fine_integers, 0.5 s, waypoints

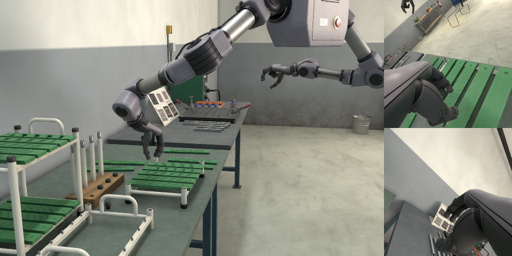R 393 -283 350, 62 11 -78, 74 24 63, 43, tips 15 18 124, 23 76 125, 5 76 125, -11 40 66, -27 38 59. L 272 528 153, 0 -1 -100, -13 99 -1, 28, tips 15 -25 124, 22 -68 125, 5 -68 126, -11 -40 66, -27 -37 60. Base. Camera -868 1348 556, 73 -65 -21, -66 -75 0
39328,-28307,35015,15554,20787,6728,4297,1509,1794,12410,2308,7572,12541,500,7609,12536,-1128,3987,6627,-2705,3762,5936,27194,52817,15282,-1998,31326,-102,2835,1532,-2495,12400,2239,-6836,12508,500,-6824,12558,-1133,-4032,6601,-2700,-3744,5971,0,0,0

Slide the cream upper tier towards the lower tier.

39450,-28233,35036,15551,20782,6738,4322,1516,1772,12410,2307,7661,12524,500,7571,12585,-1130,3986,6636,-2701,3737,5988,27334,52923,15341,-2004,31317,-81,2820,1546,-2511,12401,2246,-6842,12506,500,-6899,12558,-1147,-4030,6612,-2704,-3743,5980,6622,4595,1860
